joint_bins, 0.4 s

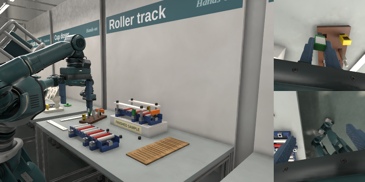R joints 141 69 -107 104 -64 115 -95, 359 -360 340, 0 0 -100, -73 -68 0, 110. L joints 116 80 -115 108 -86 89 66, 395 415 125, 0 0 -100, -63 77 0, 23. Torso joints 401. Base. Camera 415 -1147 468, 22 97 -13, 97 -22 1

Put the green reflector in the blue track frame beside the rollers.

128 128 128 128 128 128 128 255 124 118 134 143 131 125 93 1 128 128 128 128
